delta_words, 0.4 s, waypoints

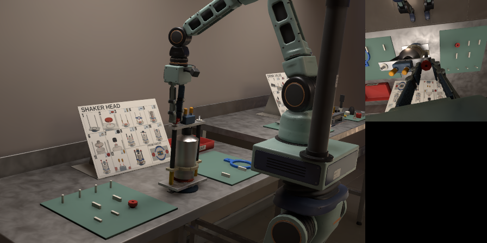R -2 335 1566, 1 100 0, -50 0 -86, 31. Base. Camera 619, 1 22 98, 100 -7 0

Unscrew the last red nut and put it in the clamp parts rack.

R up 5 away 1 ccw 11 close 5 B500500500
